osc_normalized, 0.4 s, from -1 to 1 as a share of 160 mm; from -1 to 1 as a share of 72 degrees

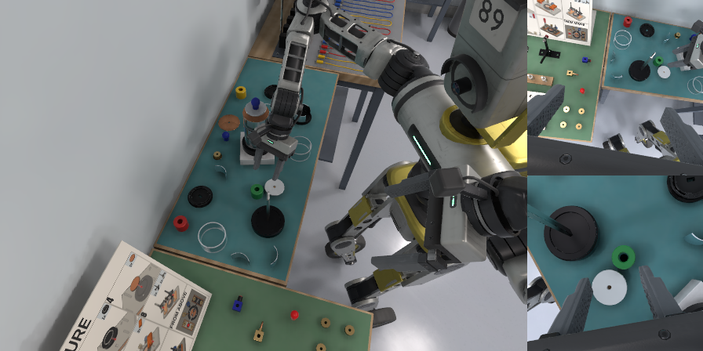R 398 -172 105, 29 27 -92, 69 -73 0, 54. L 291 170 426, 50 -32 -80, -54 -84 0, 110. Base. Camera 511 325 867, -11 -53 -84, -98 21 -1

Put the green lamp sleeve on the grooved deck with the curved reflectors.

[0.150, 0.066, -0.237, 0.059, -0.073, -0.078, 0.01, 0.000, 0.000, 0.000, 0.000, 0.000, 0.000, -1.00, 0.000, 0.000, 0.000]
